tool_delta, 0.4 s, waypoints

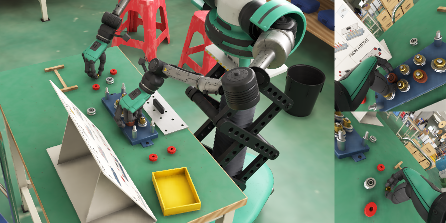R -232 1037 1524, 1 100 0, -67 0 -75, 9, tips 15 31 124, 24 56 125, 6 56 125, -10 43 56, -22 42 51. L -81 1015 1219, 0 100 0, 88 0 47, 41, tips 15 -19 124, 23 -75 125, 6 -75 125, -10 -40 66, -21 -39 59. Base. Camera 1053, 3 62 78, 100 -5 0

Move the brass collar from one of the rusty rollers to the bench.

R500499501500500500491t500502500i499498499m500498499r500500500l500500500 L499501500500500500491t500495500i500505500m500505500r500500500l500500500 B500500500
